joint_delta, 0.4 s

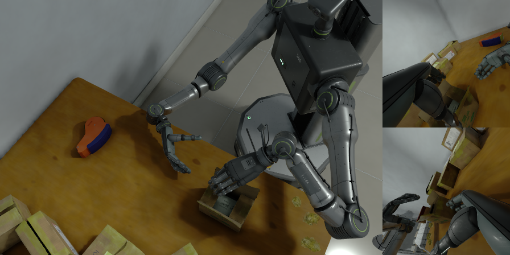R joints 64 -11 41 87 -83 24, 633 254 858, -80 59 7, 56 79 -25, 114, tips 18 -13 147, 25 124 148, 5 125 149, -15 125 145, -33 123 122. L joints 34 79 137 63 -93 60, 540 423 954, 24 0 -97, -96 -13 -24, 114, tips 18 13 147, 25 -124 148, 5 -125 149, -15 -125 145, -33 -123 122. Torso joints 494. Camera 751 829 2127, -10 -48 -87, -97 25 -3

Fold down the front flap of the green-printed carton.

R506503496504499501500t500500500 L453479451456548445500t500500500m500500500
